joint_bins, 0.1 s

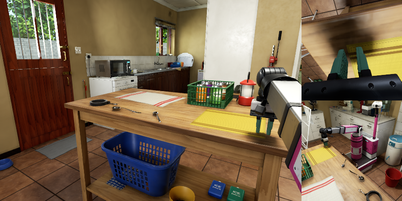R joints -16 105 64 129 0 -105 16, 619 199 930, 0 1 -100, -1 100 1, 21. Camera -114 213 1186, 82 52 -23, 53 -85 -1

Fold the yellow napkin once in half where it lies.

128 126 128 128 128 129 128 58
